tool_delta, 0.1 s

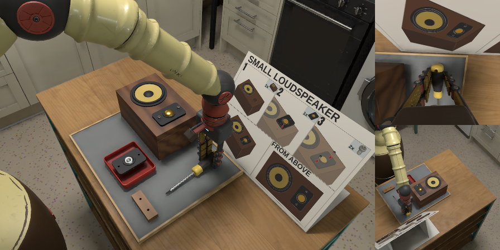R 68 768 566, 0 100 0, 66 0 -75, 32. Camera 803, 0 74 67, 100 0 0

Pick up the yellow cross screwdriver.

R501501485500505499494
